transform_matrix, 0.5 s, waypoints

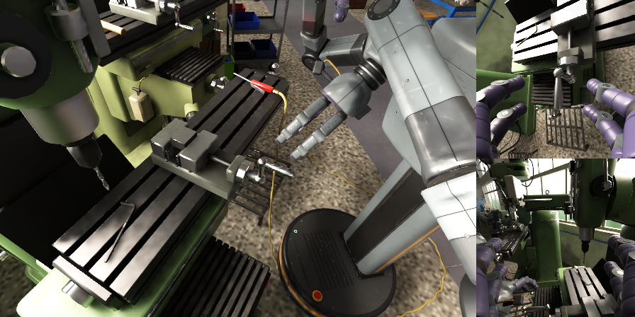R 463 -117 1439, 69 73 -7, 73 -69 -1, 151, tips 22 -87 176, 22 87 176, -22 87 176, -22 -87 176. L 459 24 1185, 63 9 -77, -53 -68 -51, 90, tips 22 55 176, 22 -55 176, -22 -54 176, -22 54 176. Camera 670 401 1575, -14 -65 -74, -99 16 5
right matrix: 0.055 0.726 0.685 0.463 0.043 -0.687 0.725 -0.117 0.998 -0.010 -0.069 1.439; gripper: 0.151; thumb: 0.022 -0.087 0.176; index: 0.022 0.087 0.176; middle: -0.022 0.087 0.176; ring: -0.022 -0.087 0.176
left matrix: 0.564 -0.530 0.633 0.459 -0.731 -0.677 0.085 0.024 0.383 -0.511 -0.769 1.185; gripper: 0.090; thumb: 0.022 0.055 0.176; index: 0.022 -0.055 0.176; middle: -0.022 -0.054 0.176; ring: -0.022 0.054 0.176

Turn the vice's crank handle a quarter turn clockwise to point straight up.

right matrix: 0.055 0.727 0.685 0.463 0.044 -0.687 0.725 -0.117 0.998 -0.010 -0.070 1.439
left matrix: 0.568 -0.534 0.627 0.451 -0.732 -0.675 0.088 0.023 0.377 -0.509 -0.774 1.212
